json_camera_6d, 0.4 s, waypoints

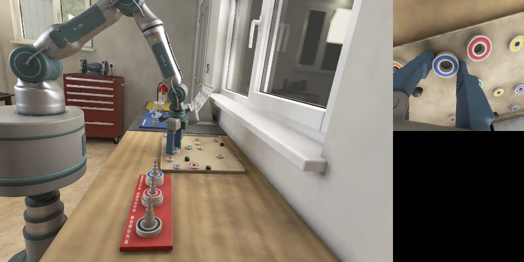R -89 75 957, -6 93 36, 39 -31 87, 51. Base. Camera 1156, 9 -96 -27
{"arm": {"position": [-0.089, 0.075, 0.957], "rotation": [-0.919, -0.189, 0.347, 0.391, -0.308, 0.867], "gripper": 0.051}, "base": [0.000, 0.000, 0.000]}

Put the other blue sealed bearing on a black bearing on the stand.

{"arm": {"position": [-0.087, 0.059, 0.951], "rotation": [-0.919, -0.189, 0.347, 0.391, -0.307, 0.867], "gripper": 0.042}, "base": [0.000, 0.000, 0.000]}
